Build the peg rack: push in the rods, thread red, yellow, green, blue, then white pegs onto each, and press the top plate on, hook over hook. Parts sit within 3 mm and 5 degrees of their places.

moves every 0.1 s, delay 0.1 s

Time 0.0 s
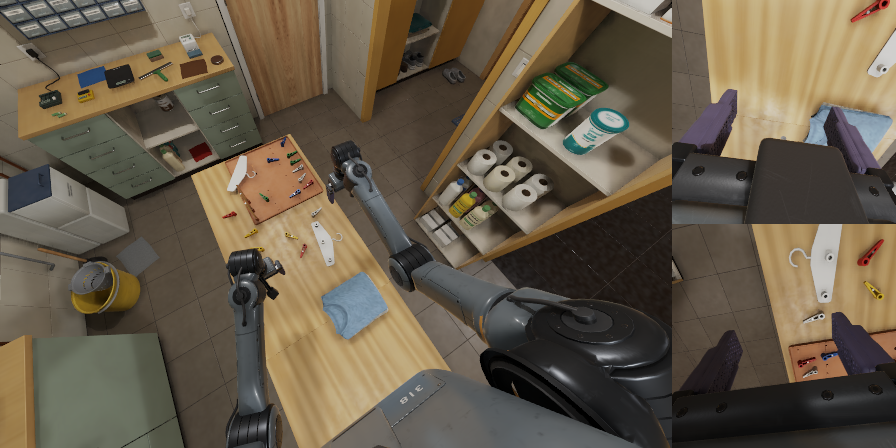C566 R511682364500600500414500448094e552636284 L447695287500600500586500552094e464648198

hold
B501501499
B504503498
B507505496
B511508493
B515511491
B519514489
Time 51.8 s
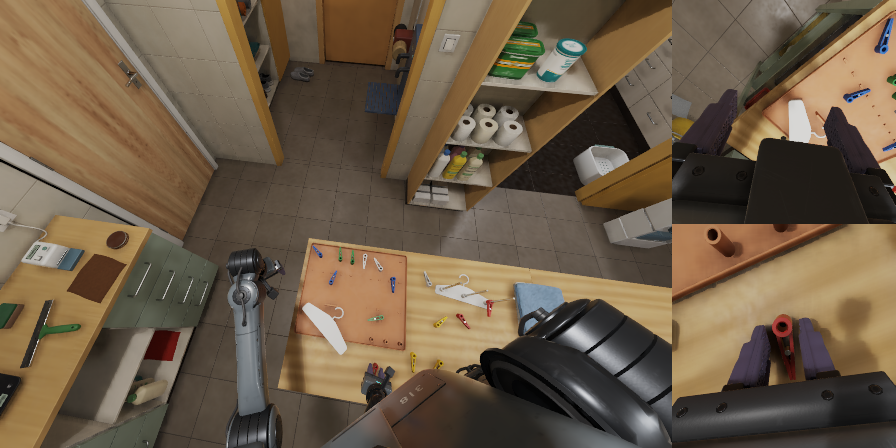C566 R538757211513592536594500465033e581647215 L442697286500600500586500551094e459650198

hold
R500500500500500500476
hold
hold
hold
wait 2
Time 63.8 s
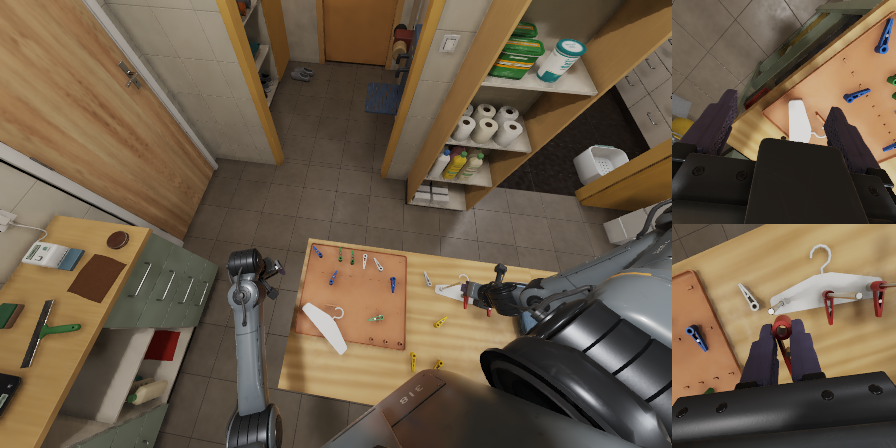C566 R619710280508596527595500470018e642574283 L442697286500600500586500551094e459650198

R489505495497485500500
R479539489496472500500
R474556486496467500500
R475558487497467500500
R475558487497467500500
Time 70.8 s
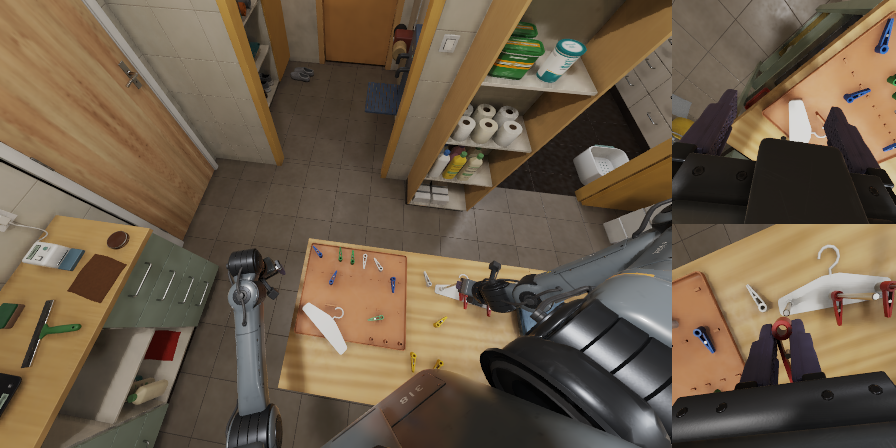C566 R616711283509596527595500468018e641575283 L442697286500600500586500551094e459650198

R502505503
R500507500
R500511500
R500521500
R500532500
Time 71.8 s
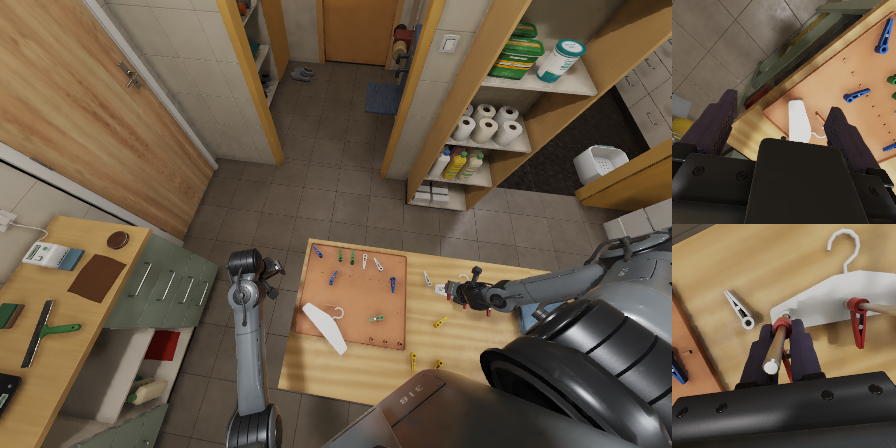C566 R617740285509596527595500467018e640599274 L442697286500600500586500551094e459650198

R500532500
R500517500
R500505500
R501500500
hold
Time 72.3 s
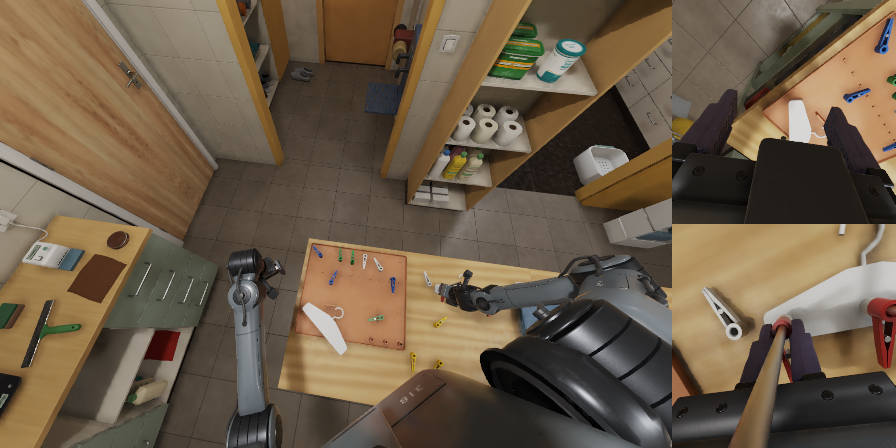C566 R617752285509596527595500467018e635612268 L442697286500600500586500551094e459650198

hold
hold
R500500500500500500515
hold
hold
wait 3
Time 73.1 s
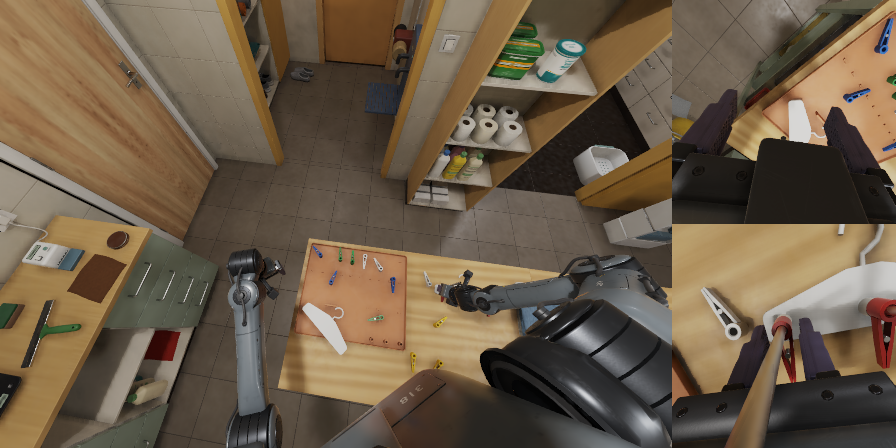C566 R617752284509596527595500467033e635612268 L442697286500600500586500551094e459650198

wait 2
R498489495
R495479486
R490479468500501500500
R484485450500502500500
R482493441501506499500
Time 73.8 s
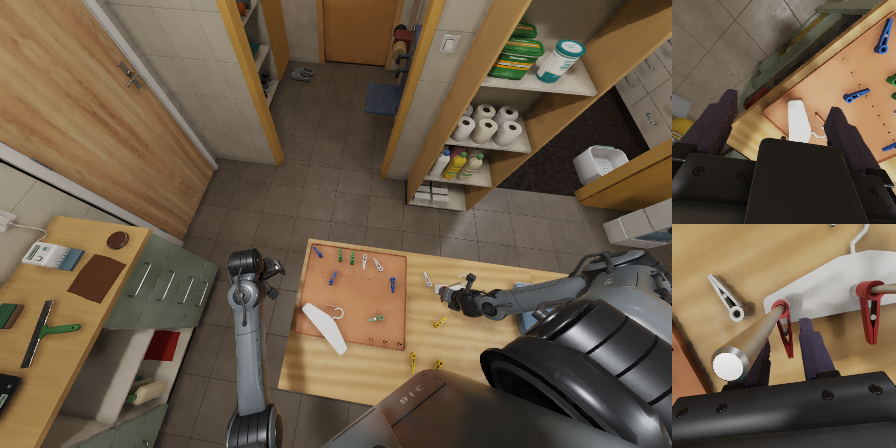C566 R615745278509596527594500467033e638607268 L442697286500600500586500551094e459650197

R484500439502509498500e496521475
R485503439502512498500
R485504439503513498500
R486505438503513498500
R486505439503513498500
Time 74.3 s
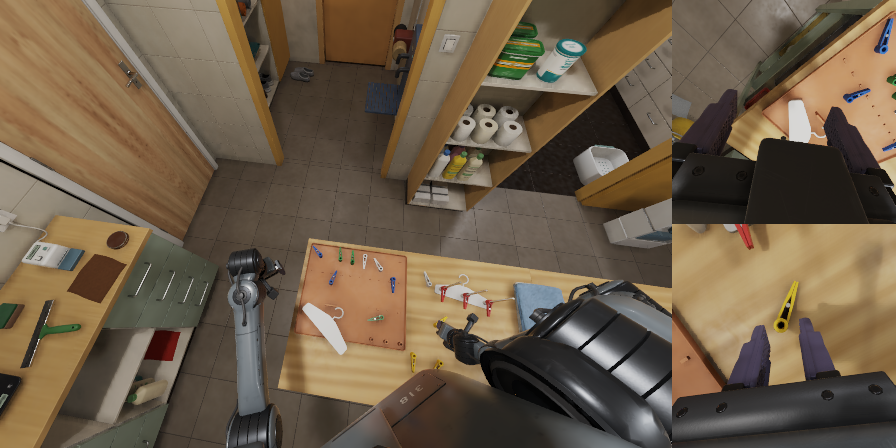C566 R606744245517595527587499451033e636617253 L442697286500600500586500551094e459650198

R487505441504513498500
R487504444504512498500
R489503456503509499500
R493502471502506499500
R497501486501503499500
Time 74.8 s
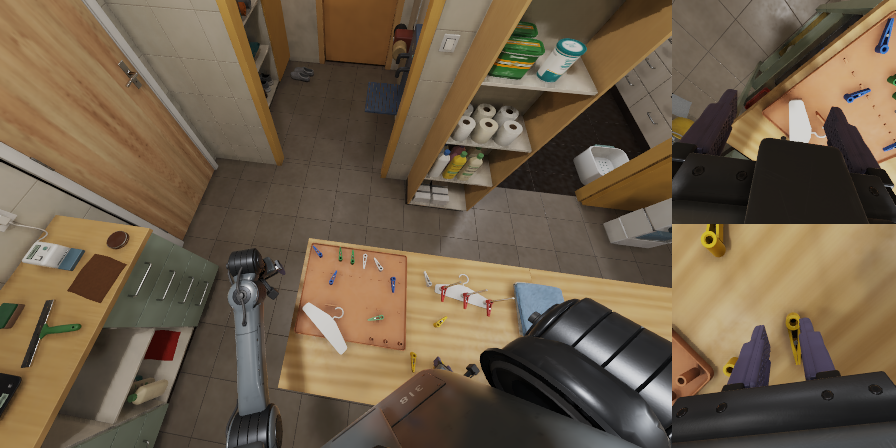C566 R599746214525593528574500432033e625630230 L442697286500600500586500551094e459650198

hold
hold
hold
R503510504500501500500
R505519507
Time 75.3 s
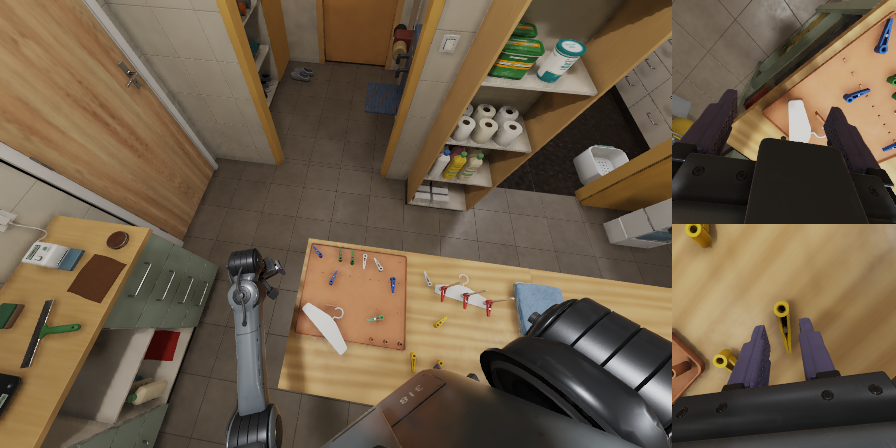C566 R598746210527592528572500430033e623631227 L442697286500600500586500551094e459650198

R505521508
R504518506
R504515505
R504512504
hold
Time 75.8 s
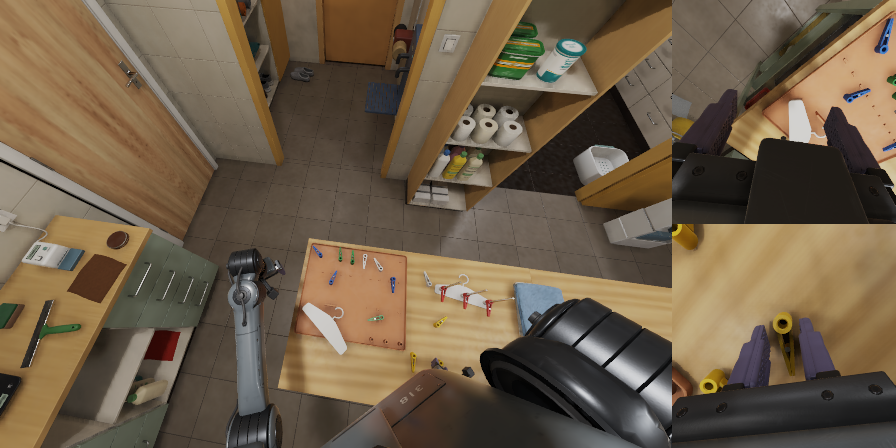C566 R600756214527592528571500430033e619633226 L442697286500600500586500551094e459650198

R500502500
hold
R500500500
R500499500500500500476
hold
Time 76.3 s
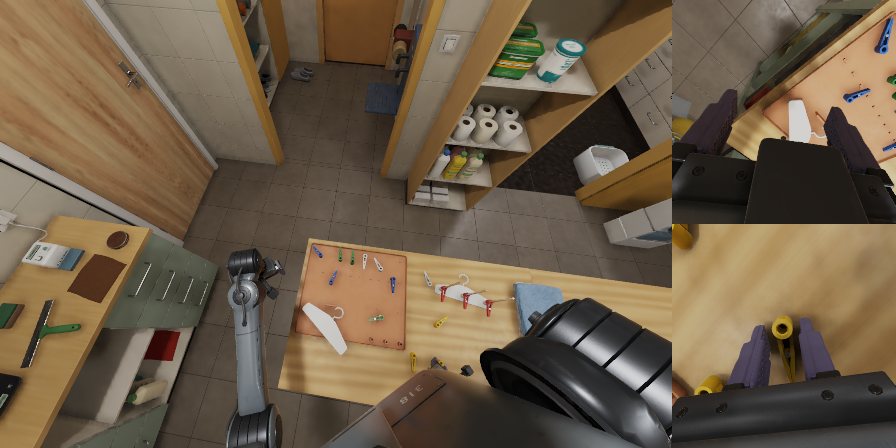C566 R601758214527592528571500430033e619634226 L442697286500600500586500551094e459650198

R500500500
hold
hold
hold
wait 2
R502488502
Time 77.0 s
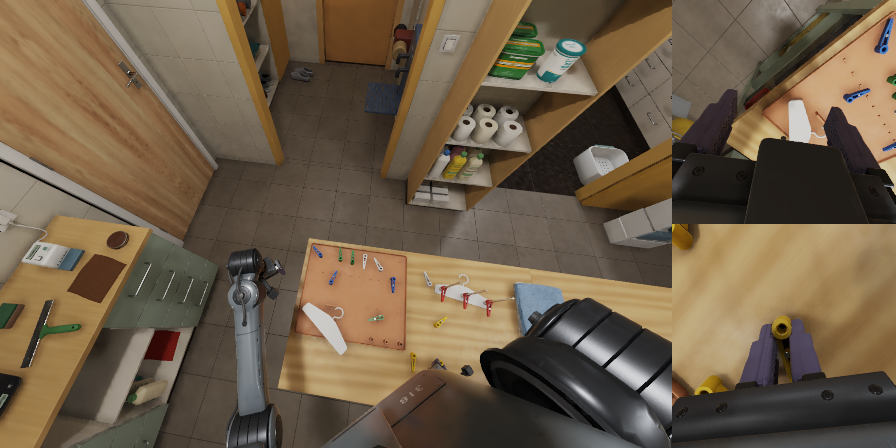C566 R601758214527592528571500430018e619634226 L442697286500600500586500551094e459650198

R507475506499499500500
R521470518498495501500
R533470530498492501500
R540470537498491501500
R540471538498491502500
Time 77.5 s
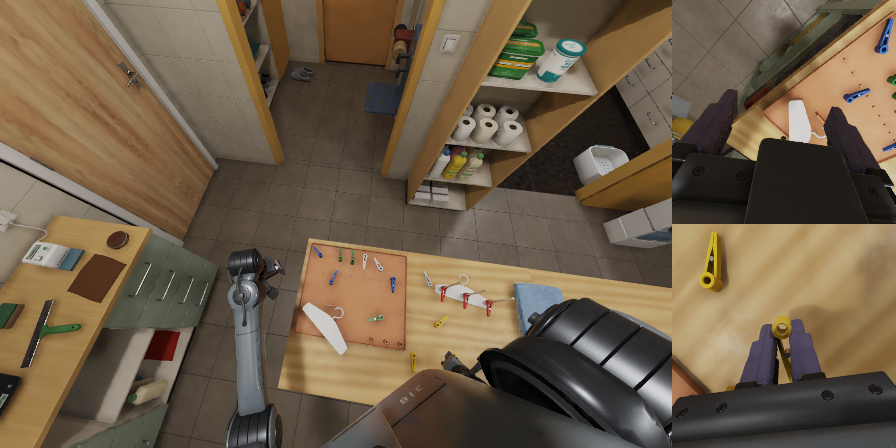C566 R609746222525593527576499434018e631624236 L442697286500600500586500551094e459650198

R540472537497491502500
R541472537497491501500
R541471538498491501500
R540471537498490502500
R540471536498490502500
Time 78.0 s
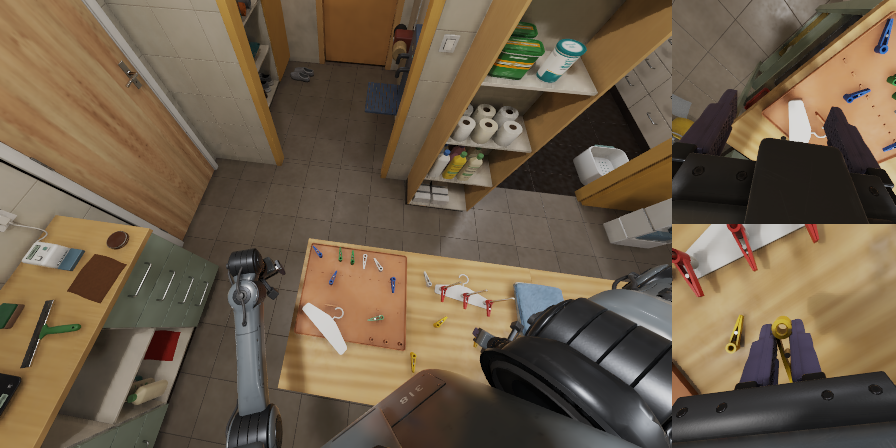C566 R632730242518595527586498449018e644600259 L442697286500600500586500551094e459650198

R540471537499491501500
R539472536499491501500
R538474534499491501500
R530479527499493501500
R520485519499495501500
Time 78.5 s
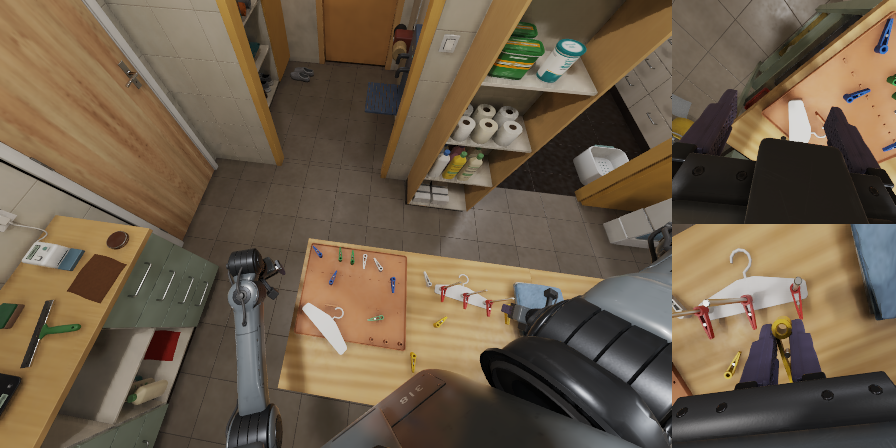C566 R655713264510596527594500466018e644579276 L442697286500600500586500551094e459650198

R510493509
hold
hold
R500500500
hold
hold
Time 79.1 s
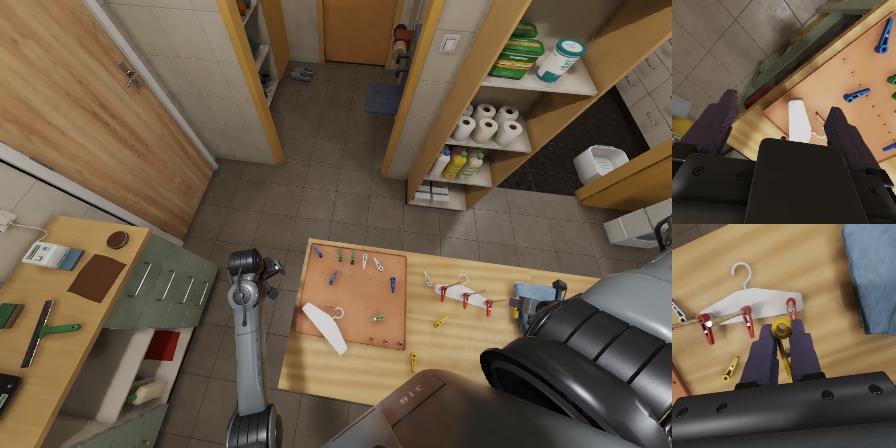C566 R659710267508596526595500469018e643575280 L442697286500600500586500551094e459650198

R506501505
R511503509501501499500
R508504507
R502505502
R500508500
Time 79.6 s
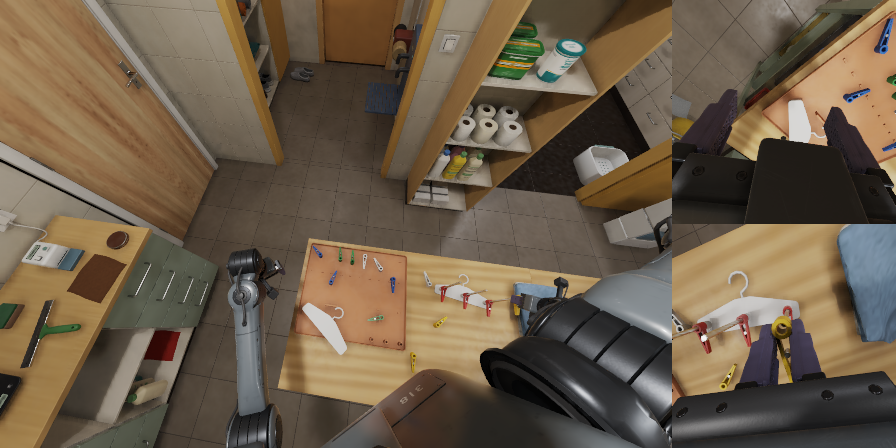C566 R662711270509596527595500468018e644576279 L442697286500600500586500551094e459650198

R500511500
R500518500
R500526500
R499534500
R500540500
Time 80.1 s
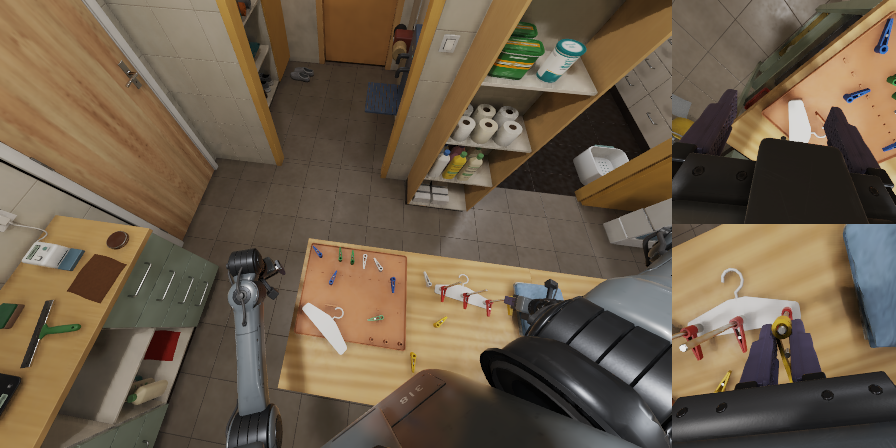C566 R662722270509596527595500468018e645583275 L442697286500600500586500551094e459650198

R500542500
R500541500
R500535500
R499526499
R500514500
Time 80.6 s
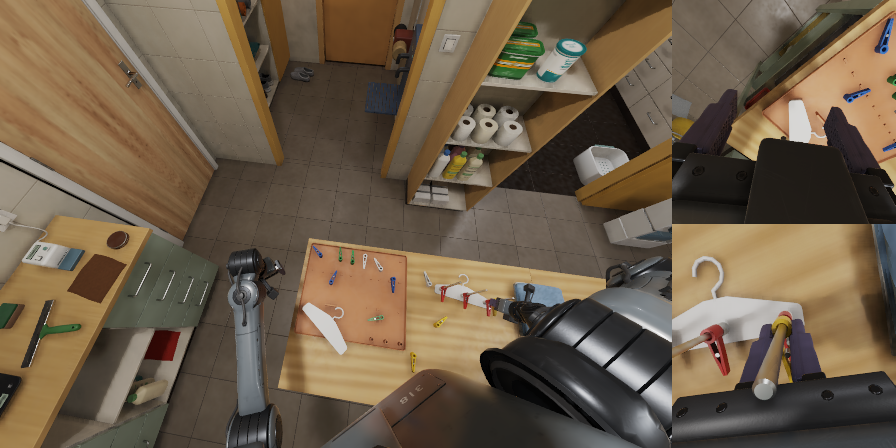C566 R662743270509596527595500468018e642602264 L442697286500600500586500551094e459650198

hold
hold
hold
hold
R500500500500500500515
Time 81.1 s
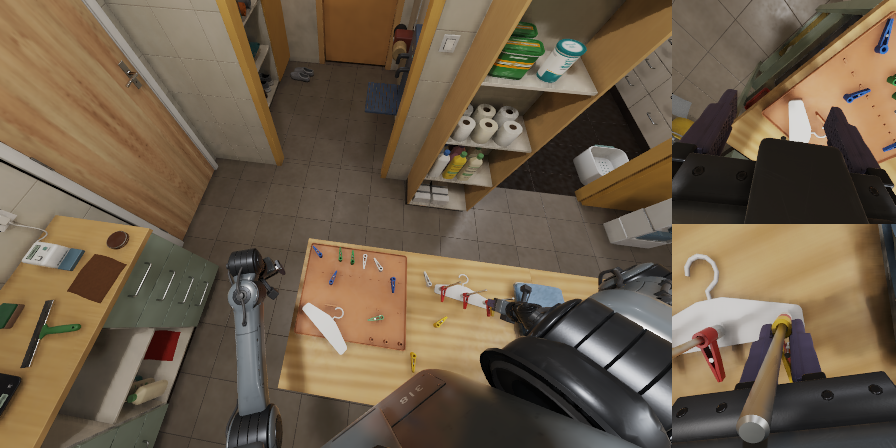C566 R662746270509596527595500468018e641605262 L442697286500600500586500551094e459650198

hold
hold
hold
hold
hold
hold
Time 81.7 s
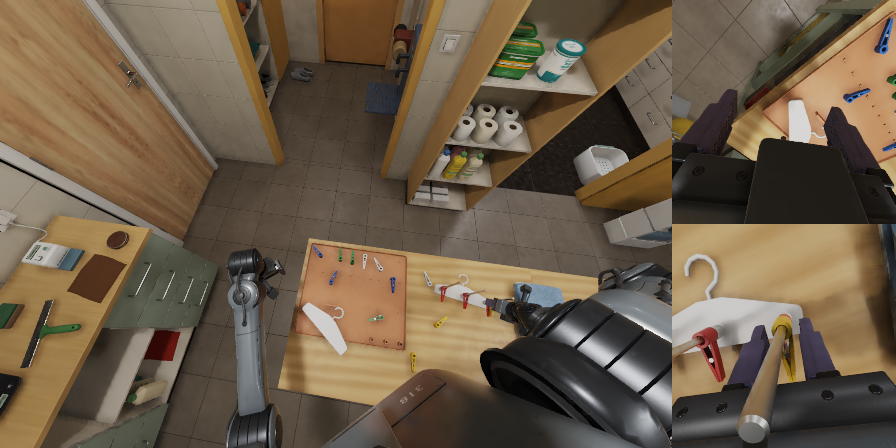C566 R662746270509596527595500468033e641605262 L442697286500600500586500551094e459650198

hold
R498488495
R494478487
R484478475e505483509
R469486464501499500500e503493500
R456496462501497500500e501505491
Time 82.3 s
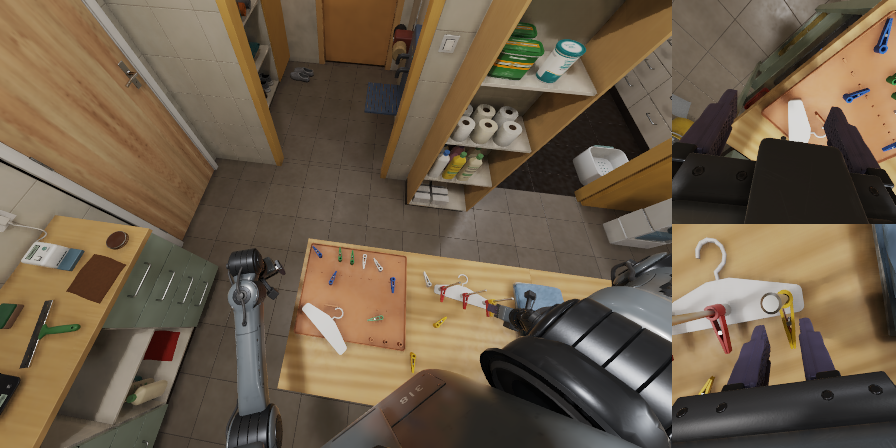C566 R657738262510596527595499469033e643599265 L442697286500600500586500551094e459650198

R449504465502496500500e497516486
R445507470502496500500e495521483
R445508470502496500500
R446507470502496500500
R445507470502496500500
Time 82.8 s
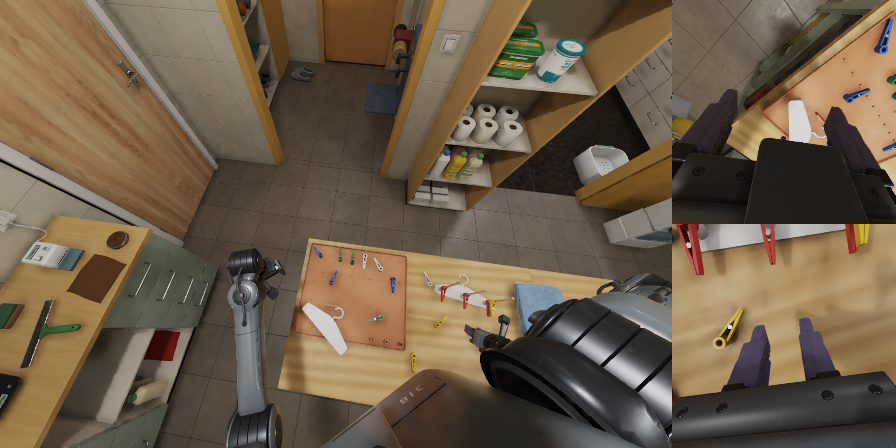C566 R628740244508595531597500476033e642607257 L442697286500600500586500551094e459650198

R445508470502497500500
R446508470503497500500
R446507470503496500500
R446507470502496500500
R447507471502496499500
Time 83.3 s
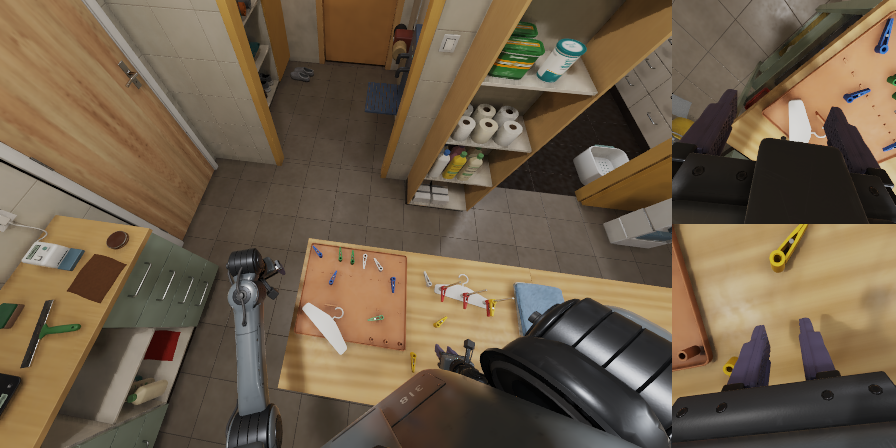C566 R598744227506593535598500482033e633623241 L442697286500600500586500551094e459650198

R449506473502497499500
R460505478502498500500e471520478
R474503485502498500500
R487502494
hold
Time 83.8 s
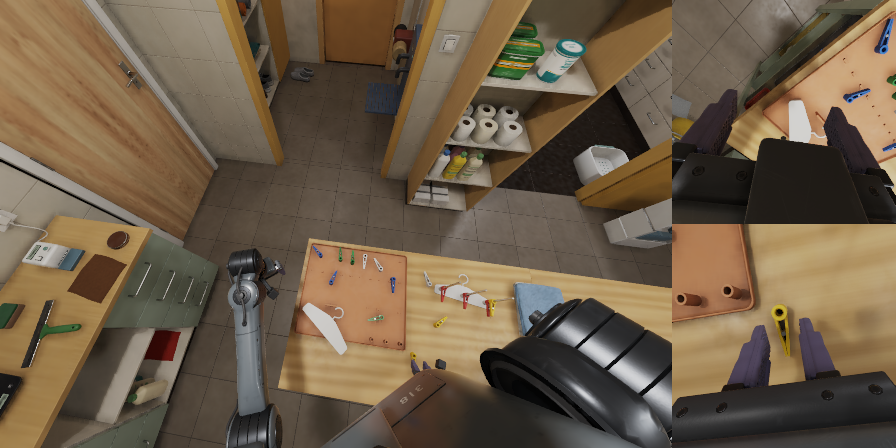C566 R576747216505592539599500487033e617635227 L442697286500600500586500551094e459650198

hold
hold
R500509504
R501518508
R500521509
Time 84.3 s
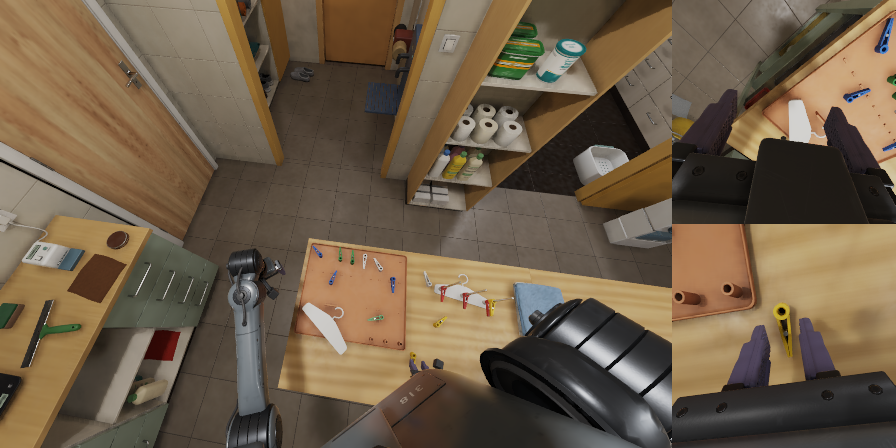C566 R576748216505592539599500487033e616636227 L442697286500600500586500551094e459650198

R500519507
R501515506
R501511505
R500506502
R500502501
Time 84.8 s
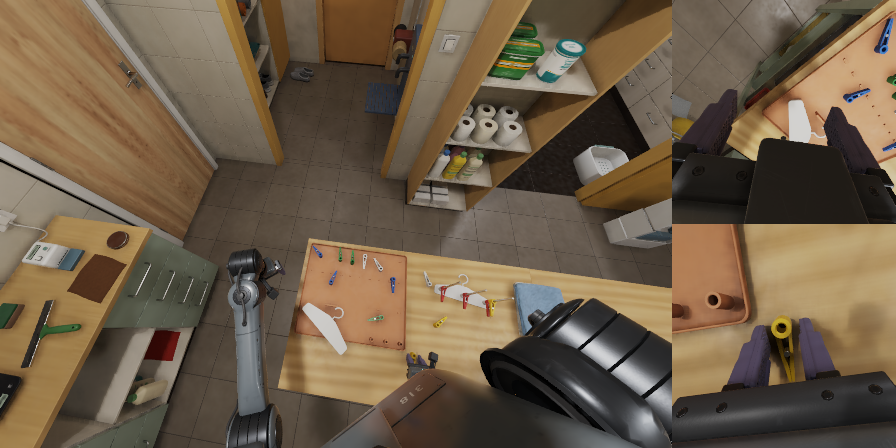C566 R577758220505592539599500487033e612639227 L442697286500600500586500551094e459650198

hold
hold
R500500500499500500476
hold
hold
hold
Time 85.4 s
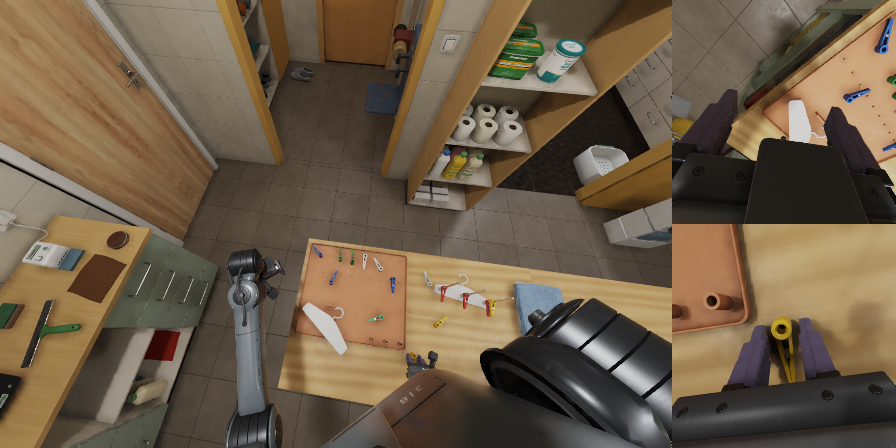C566 R577758220505592538599500487027e612639227 L442697286500600500586500551094e459650198

hold
hold
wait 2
R502487502
R507475507
R522470519499502500500
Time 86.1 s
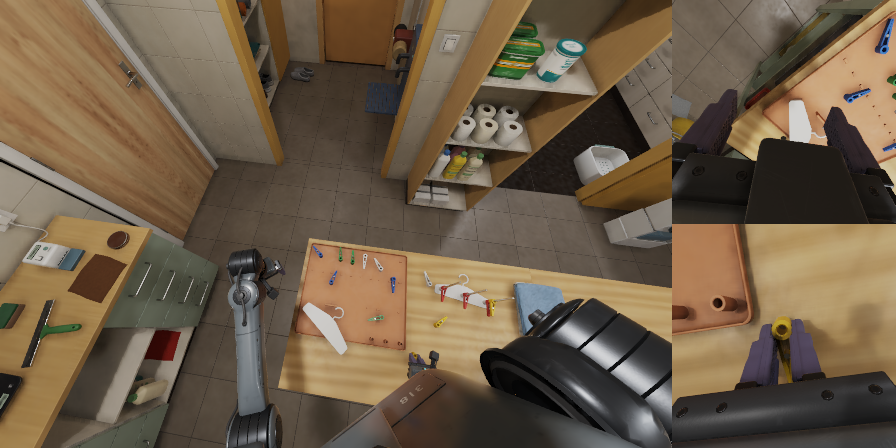C566 R577754221505593538599500487018e614638228 L442697286500600500586500551094e459650198

R534470531499503501500
R541470538498503501500
R542471538498504501500
R542471538498504501500
R541472538498503501500
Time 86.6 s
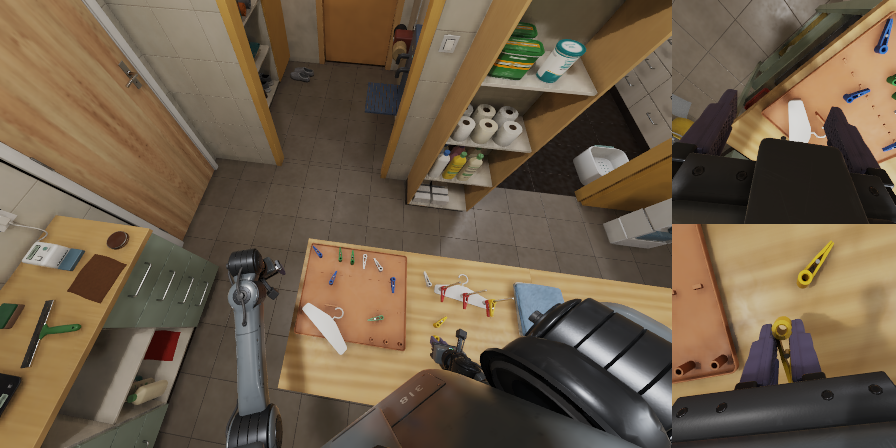C566 R597738238506594534598501481018e633621245 L442697286500600500586500551094e459650197

R541472539498503500500
R541471538497504500500
R541471538497504501500
R542472538498504501500
R541472537498504500500
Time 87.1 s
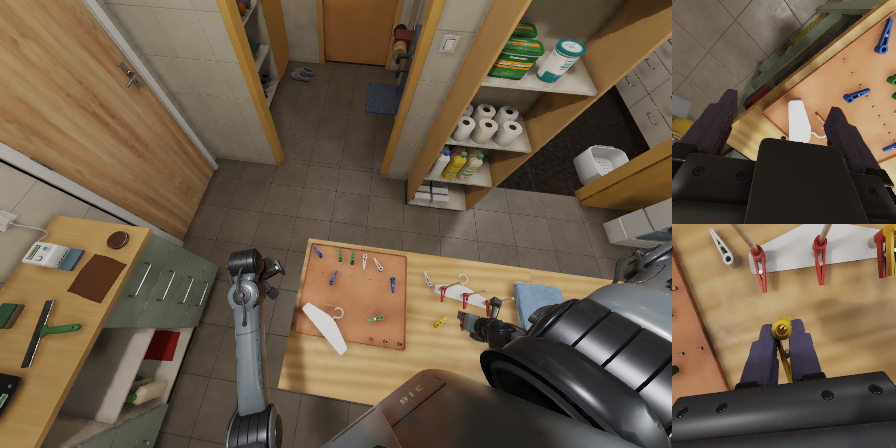C566 R620722260507595530597501474018e644594268 L442697286500600500586500551094e459650197

R538473535498503500500
R530479528498503500500
R521486518
R510493509499501500500
hold
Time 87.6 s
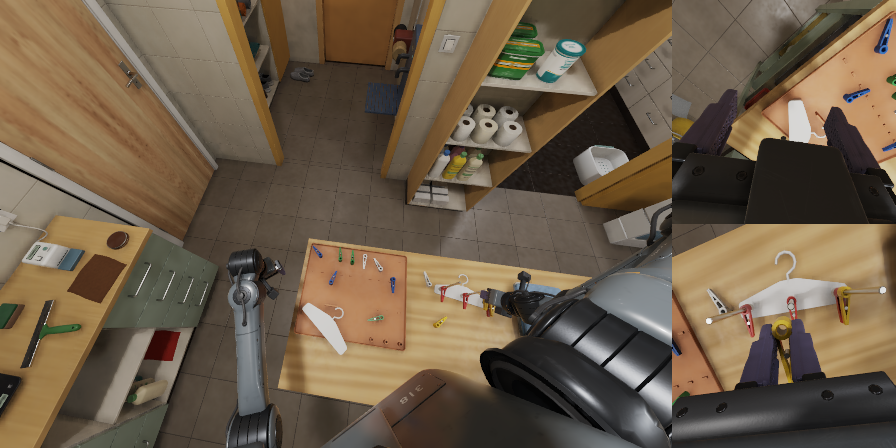C566 R635711274508596526595500469018e642573282 L442697286500600500586500551094e459650197

hold
hold
hold
R506501506500499500500
R511503510500498500500
R508504508
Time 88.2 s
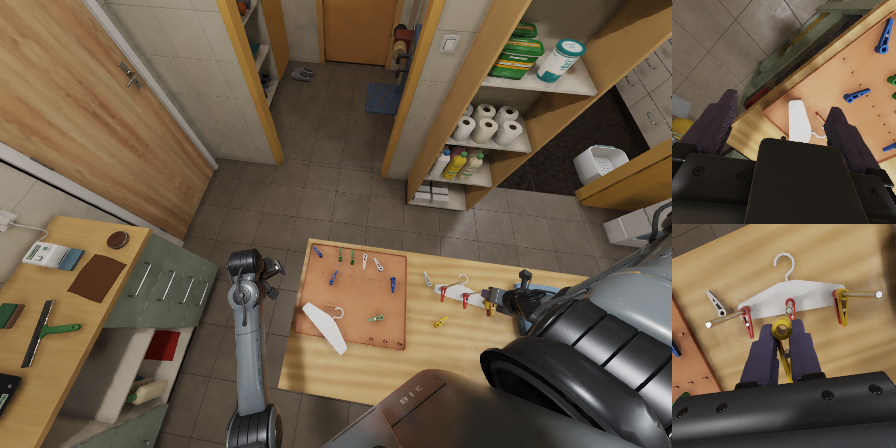C566 R637711275508596526595500470018e642572283 L442697286500600500586500551094e459650198

R502505502
R500508500
R500511500
R500518500
R500526500
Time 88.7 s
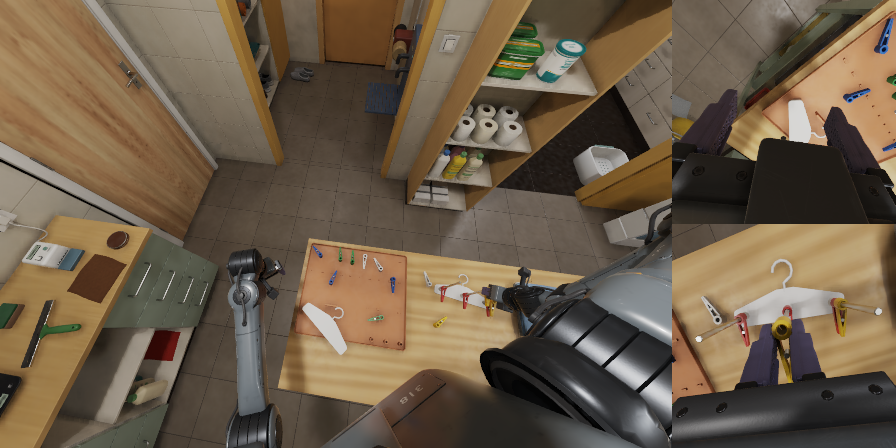C566 R639715277508596526596500471018e642575282 L442697286500600500586500551094e459650198

R500534500
R500539500
R499542500
R500541499
R500534500
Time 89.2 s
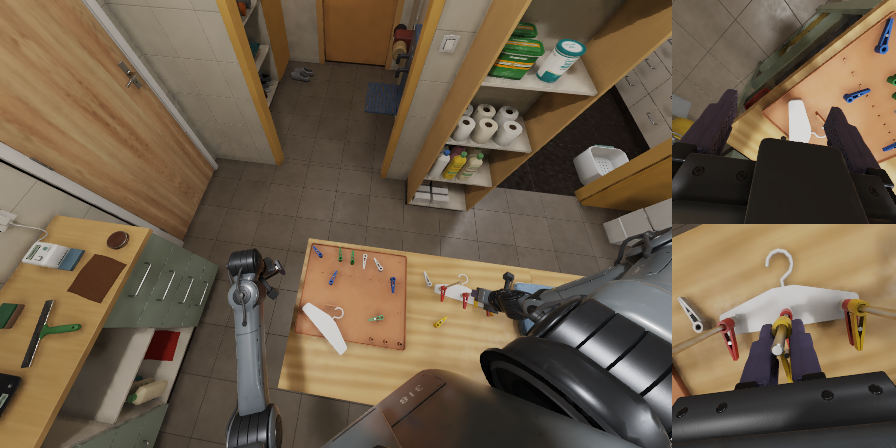C566 R639731277508596526596500471018e643592273 L442697286500600500586500551094e459650198

R500526500
R500514500
R500504500
hold
R500500500
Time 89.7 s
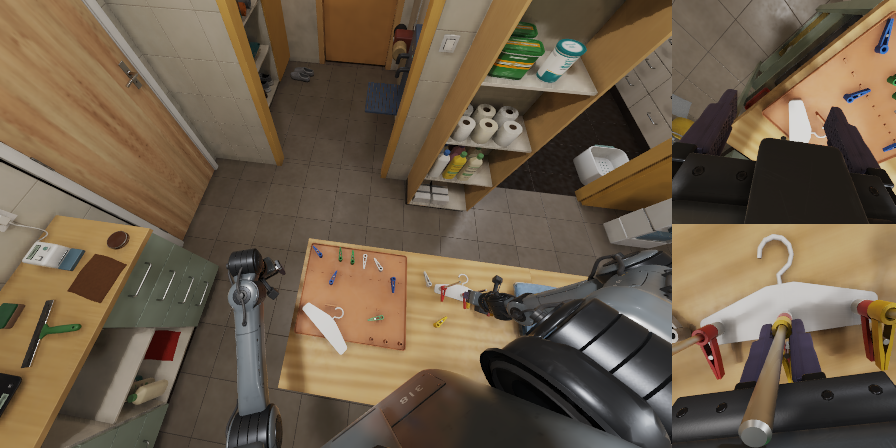C566 R639746277508596526596500471018e640603267 L442697286500600500586500551094e459650198

hold
R500500500500500500515
hold
hold
hold
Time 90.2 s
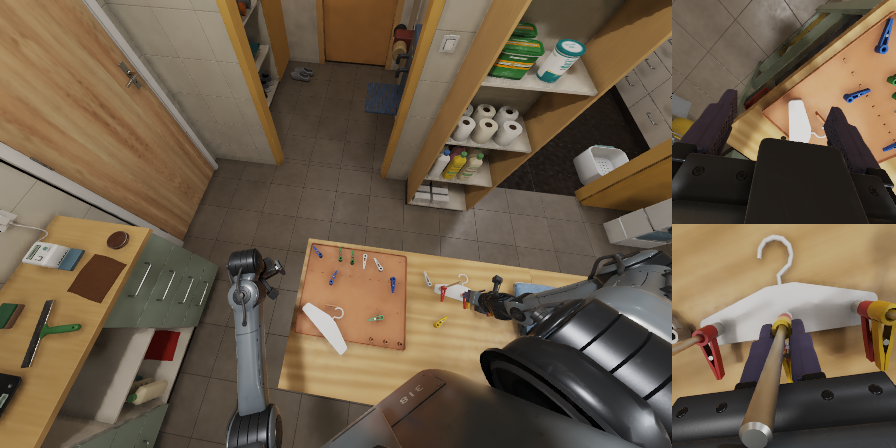C566 R639746277508596526596500471018e640603267 L442697286500600500586500551094e459650198

hold
hold
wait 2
R498488494
R494477486500501501500
R483481472499507501500e504487505
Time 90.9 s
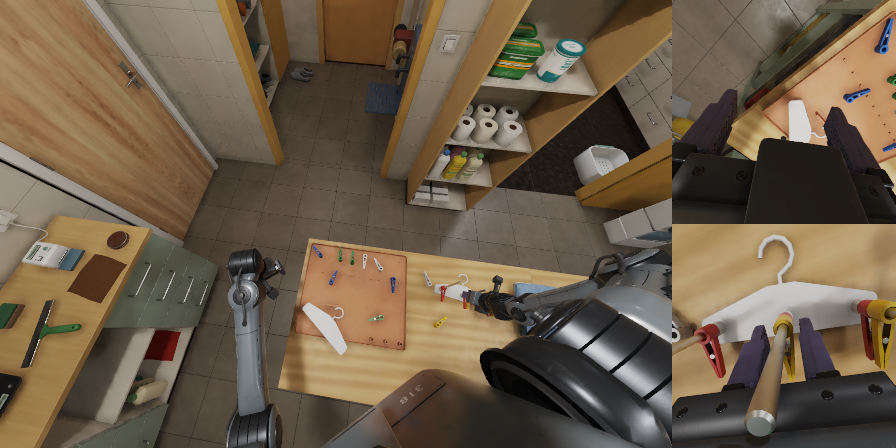C566 R639744277508596526596500471033e641601268 L442697286500600500586500551094e459650198

R468491461498514502500
R455504459497522503500
R450513464497529502500
R447516468497531502500
R449515469497529501500
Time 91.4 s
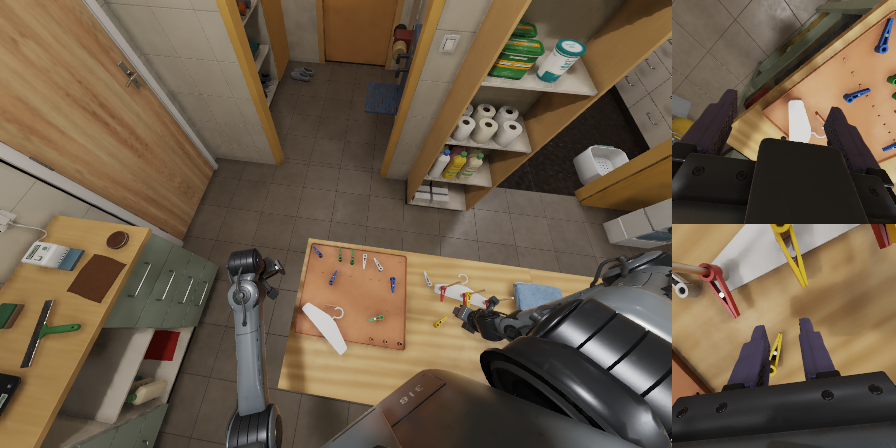C566 R623740260511597520585501447033e641603265 L442697286500600500586500551094e459650198

R460512475498523500500
R473508484499516500500
R488504492500508500500
hold
R500500500
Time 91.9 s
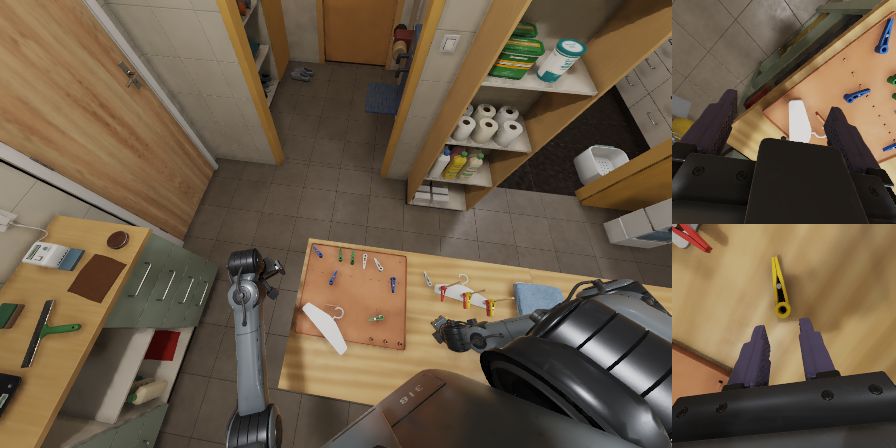C566 R602746247516598511554500416033e637615256 L442697286500600500586500551094e459650198

hold
hold
hold
R502510502499501500500
R504520503
R503522503
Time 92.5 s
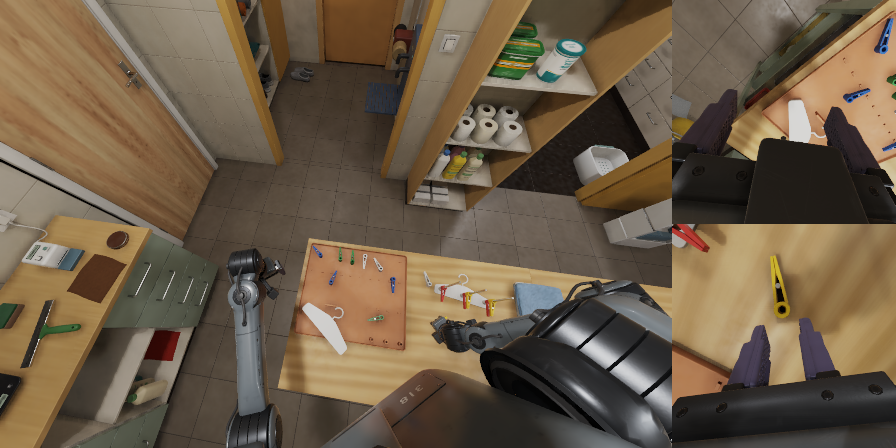C566 R602748247517598510553500415033e636616256 L442697286500600500586500551094e459650198

R503519502
R502516502
R502512501
R501507500
hold
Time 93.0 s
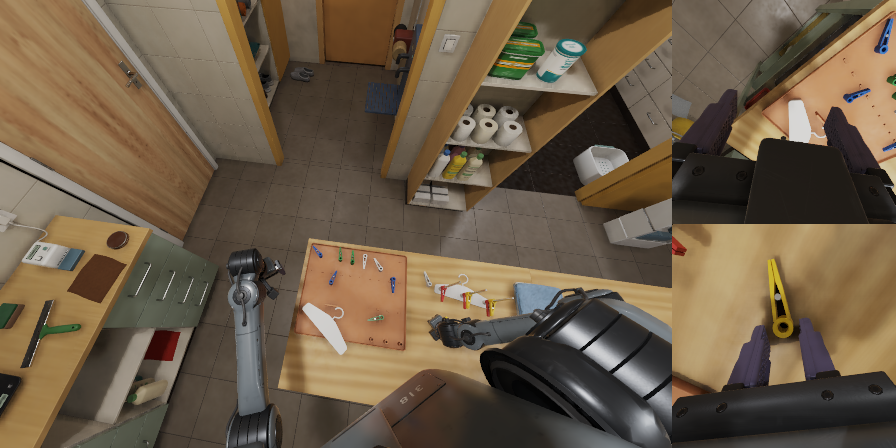C566 R604758248517598510553500415033e632622253 L442697286500600500586500551094e459650198

R500500500
hold
R500500500500500500476
R500500500
hold
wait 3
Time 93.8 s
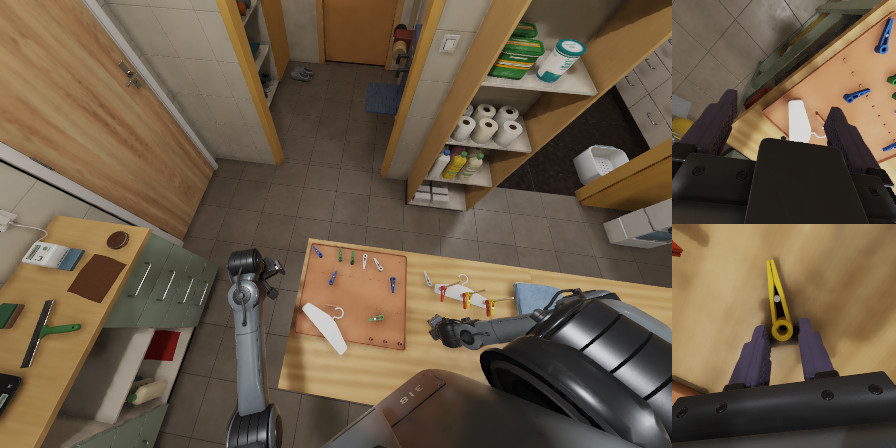C566 R604759248517598510553500415024e631623253 L442697286500600500586500551094e459650198

hold
hold
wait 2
R501487501500502501500
R501474504500507502500
R505472510500519503500
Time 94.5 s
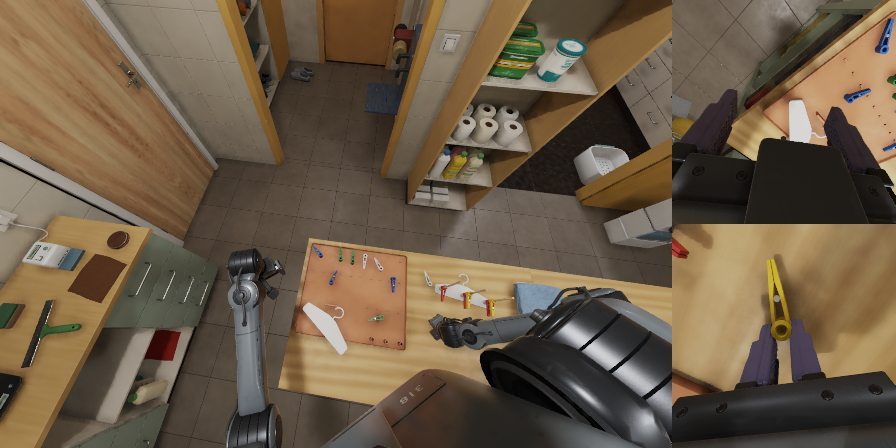C566 R603757248516598510552500415018e633621254 L442697286500600500586500551094e459650198

R505477515500531505500
R505479517499536506500
R506479518498537505500
R506478518498537504500
R506478518497537504500e508476516
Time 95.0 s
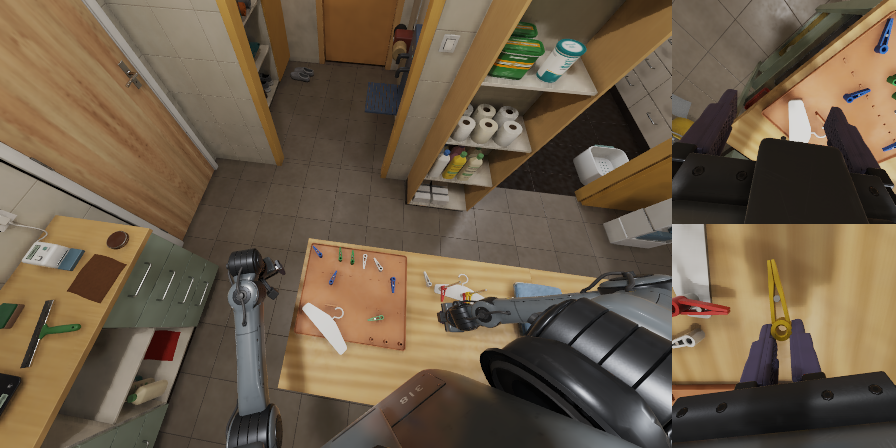C566 R607742257510599500492501400018e641607258 L442697286500600500586500551094e459650198

R506479517496537503500e506477518
R506479518496538502500
R506479518495538501500
R506479518495537500500
R506478518494537499500
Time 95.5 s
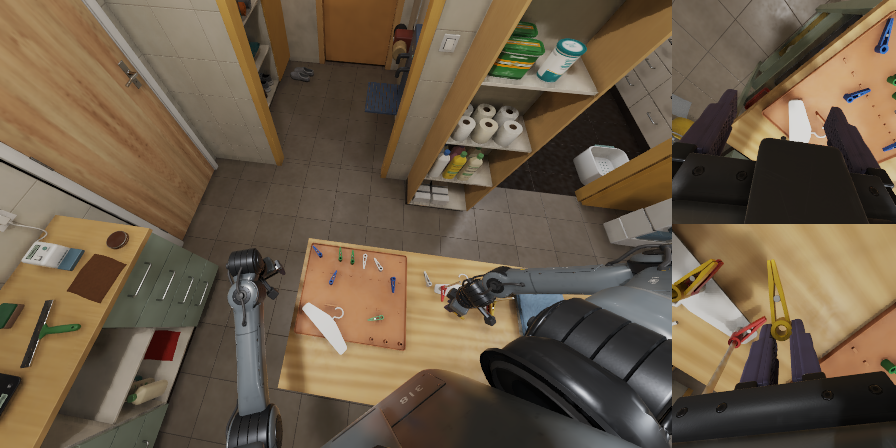C566 R610730267502599488429493430018e644594267 L442697286500600500586500551094e459650198

R506478517493537498500
R506479518493537497500
R506479518493537496500
R506479517492536495500
R506480516492534495500
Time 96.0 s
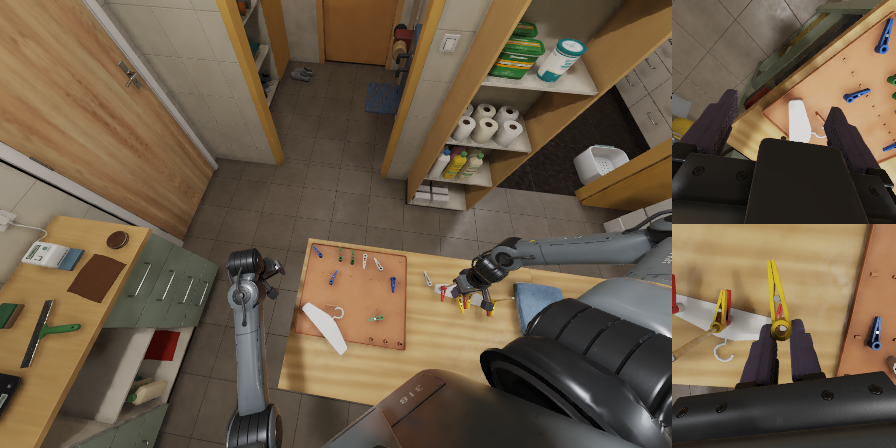C566 R613717277495597477400493494018e643582278 L442697286500600500586500551094e459650198

R505484513493527496500
R503489509495518497500
R501494504498510498500
hold
hold
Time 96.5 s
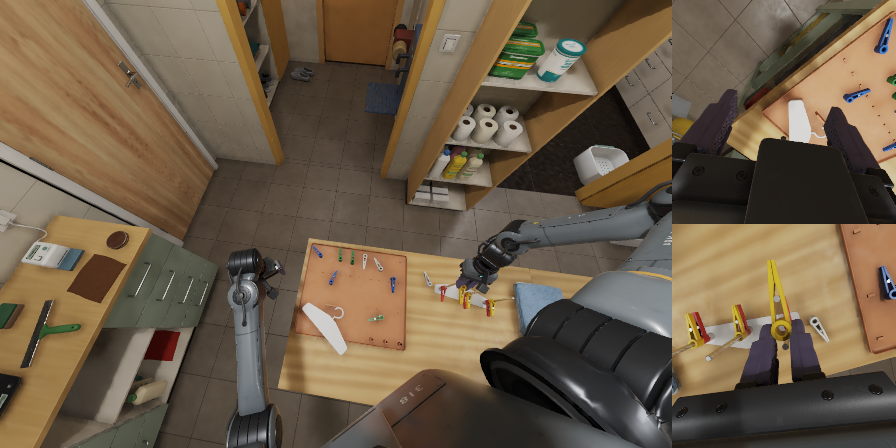C566 R615711282491595471405500531018e639573288 L442697286500600500586500551094e459650198

hold
R505502512500499500500
R509504521500498501500
R507504515500498500500
R502505505
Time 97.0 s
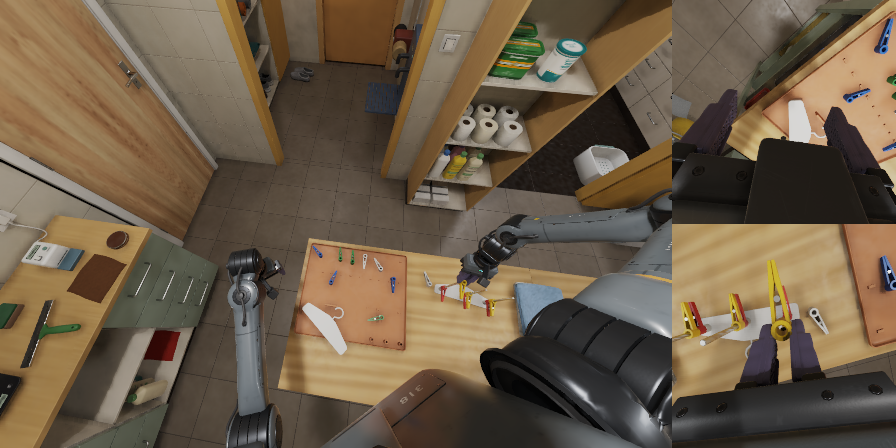C566 R618712287491595471404500529018e640575285 L442697286500600500586500551094e459650198

R500508501e503513491
R500511500
R500518501
R500526500
R500535499
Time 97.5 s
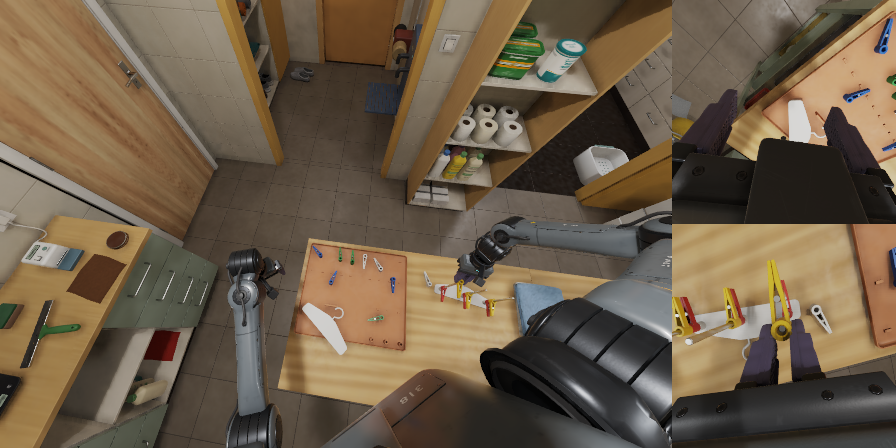C566 R618719288491595471404500529018e642586278 L442697286500600500586500551094e459650198

R500540500
R499542500
R500541500
R500535500
R500527500
